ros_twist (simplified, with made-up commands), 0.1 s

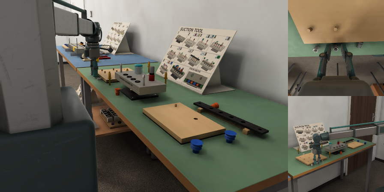R 836 -397 822, 0 0 -100, -100 -3 0, 31. Base. Camera -391 -135 1109, 86 -39 -32, -41 -91 2

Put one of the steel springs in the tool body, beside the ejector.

twist: {linear: {x: 0.002, y: 0.000, z: -0.007}, angular: {x: 0.03, y: 0.03, z: 0.00}}
gripper: {position: 0.031}
cmd_vel: {linear: {x: 0.000, y: 0.000}, angular: {z: 0.00}}
